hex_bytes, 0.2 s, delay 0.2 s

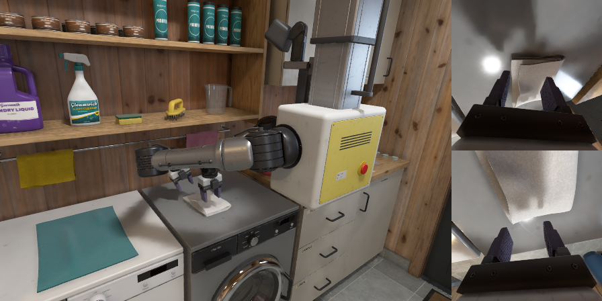R -46 563 1062, 6 100 4, 83 -7 56, 56. L -179 564 1175, 31 93 21, 77 -38 52, 56. Base. Camera 653, 1 31 95, 100 -4 0

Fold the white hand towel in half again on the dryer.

7EE78F8E377B82579D6637E47AF8B07948217BC744800800800
